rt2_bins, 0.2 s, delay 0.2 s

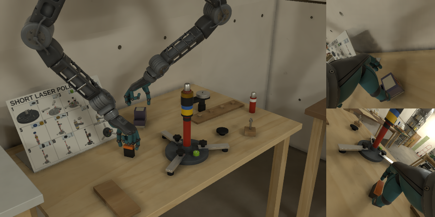R 27 -127 52, 0 0 -100, 89 46 0, 40, tips 15 9 125, 15 84 125, 6 43 74, -10 40 66. L -182 80 116, 0 0 -100, 70 72 0, 78, tips 15 0 124, 24 -93 126, 6 -94 126, -10 -40 66. Base. Camera 1100 -794 805, -71 56 -42, 63 77 -2

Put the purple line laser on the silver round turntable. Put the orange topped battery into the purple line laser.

0 128 128 128 128 128 128 149 128 128 128 128 128 128 128 128 128 128 128 128 130 129 114 128 128 129 86 128 126 128 128 130 128 128 130 127 128 128 127 128 128 128
